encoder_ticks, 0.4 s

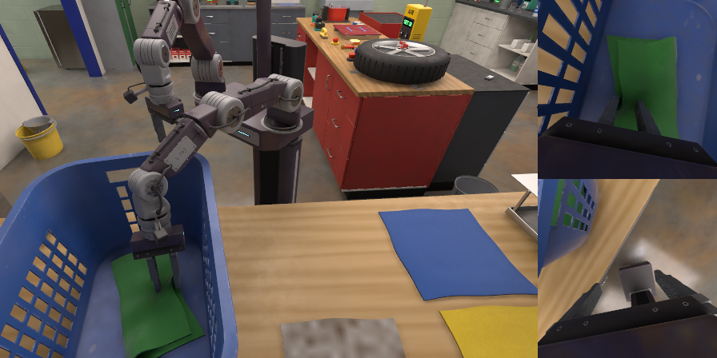R joints -34 29 83 0 67 34, 404 45 1108, 0 0 -100, 0 -100 0, 110. L joints 5 75 40 -18 52 61, 645 299 926, 22 26 -94, 83 -56 4, 34. Torso joints 737. Camera 779 731 1570, -60 -50 -63, -65 76 1
1660,2383,2996,2047,2814,2436,110,2100,2899,2502,1842,2639,2746,34,737

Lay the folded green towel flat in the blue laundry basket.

1661,2384,2993,2048,2815,2435,110,2099,2907,2493,1853,2626,2729,27,737
